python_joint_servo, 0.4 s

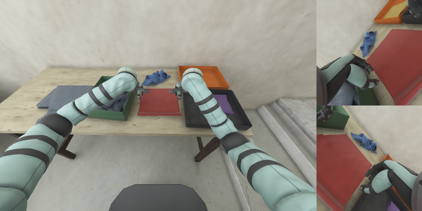R joints 53 19 -19 94 56 -116 69, 597 -113 896, -3 -1 -100, 100 8 -3, 25, tips 12 21 104, 18 58 105, 3 58 105. L joints 65 37 -44 94 69 -101 82, 598 103 898, -3 0 -100, -100 9 3, 25, tips 13 -21 105, 18 -58 105, 3 -58 105. Torso joints 206. Base. Head 0 40. Camera 165 0 1327, 64 0 -76, 0 -100 0
right.servo_j([0.932, 0.333, -0.336, 1.647, 0.982, -2.026, 1.198])
right.gripper.move(0.025)
right.move_thumb(0.012, 0.021, 0.104)
right.move_index(0.018, 0.058, 0.105)
right.move_middle(0.003, 0.058, 0.105)
left.servo_j([1.141, 0.645, -0.767, 1.640, 1.202, -1.754, 1.428])
left.gripper.move(0.025)
left.move_thumb(0.013, -0.021, 0.105)
left.move_index(0.018, -0.058, 0.105)
left.move_middle(0.003, -0.058, 0.105)
torso.move(0.206)
base.move(0.000, 0.000, 0.000)
head.move(0.000, 0.699)

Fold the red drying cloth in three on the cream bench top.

right.servo_j([0.896, 0.352, -0.361, 1.635, 0.961, -1.906, 1.093])
right.move_thumb(0.013, 0.021, 0.104)
left.servo_j([1.103, 0.636, -0.783, 1.635, 1.150, -1.674, 1.353])
left.move_middle(0.003, -0.059, 0.105)
